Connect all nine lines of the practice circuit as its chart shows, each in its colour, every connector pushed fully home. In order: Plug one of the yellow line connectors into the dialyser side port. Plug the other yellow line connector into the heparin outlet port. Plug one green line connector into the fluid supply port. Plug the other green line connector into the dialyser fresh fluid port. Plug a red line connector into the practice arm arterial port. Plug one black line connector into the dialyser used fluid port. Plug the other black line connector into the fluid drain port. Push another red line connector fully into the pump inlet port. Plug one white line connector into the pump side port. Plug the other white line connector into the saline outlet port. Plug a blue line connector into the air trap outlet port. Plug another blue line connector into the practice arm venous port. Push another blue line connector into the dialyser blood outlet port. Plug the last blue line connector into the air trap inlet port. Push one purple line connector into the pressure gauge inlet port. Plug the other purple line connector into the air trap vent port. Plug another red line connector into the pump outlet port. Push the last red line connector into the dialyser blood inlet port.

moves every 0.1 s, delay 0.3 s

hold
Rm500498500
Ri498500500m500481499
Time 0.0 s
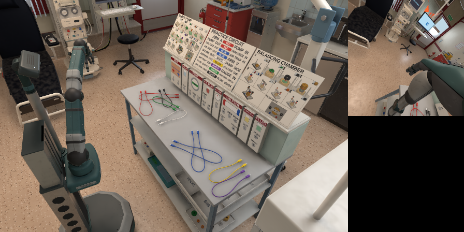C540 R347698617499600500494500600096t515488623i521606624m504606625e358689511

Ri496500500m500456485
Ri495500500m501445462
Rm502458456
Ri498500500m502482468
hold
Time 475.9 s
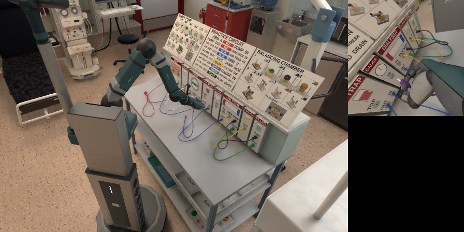C540 R546734558535547581568548444001t519535606i518556608m506545562e469622514

R526526514494500514500
R523522513494499512500
R518517510495499509500
R513512506497500506500
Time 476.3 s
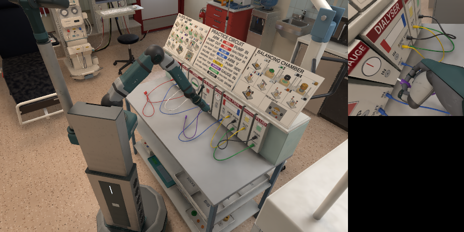C540 R558747565521562576555556438001t519535606i519556608m506545562e478634519

R508507503498500504500
R505504502499500502500t501514492i503486490
Rt501510495i503489493m500500499
Rt501507497i502492495
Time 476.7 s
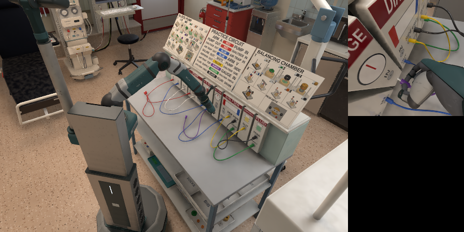C540 R564754569513569572548559435001t519535606i519556608m506545562e483642521

R500499500500500500500
hold
R500500500
hold
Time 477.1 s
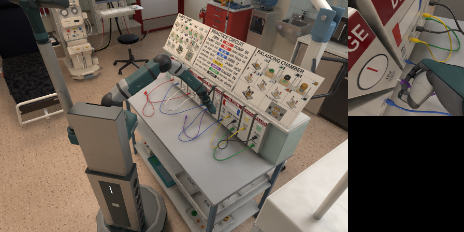C540 R565755569512569571548559435002t519534606i519556608m506545562e484643522

hold
R502499500
R504498501
R505498502
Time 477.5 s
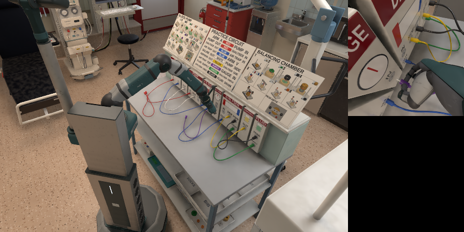C540 R565755569512569571548559435002t519534606i520556608m506545562e484643522

R504498502
R504499502
R504499502
R504500502
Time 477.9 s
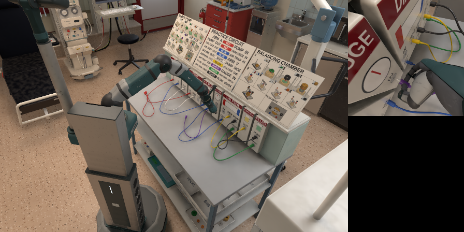C540 R567754570512569571548559435002t519534606i520556608m506545562e484644522

R504500502
R504499502
R504498502
Rt501510495i501490493m500500501
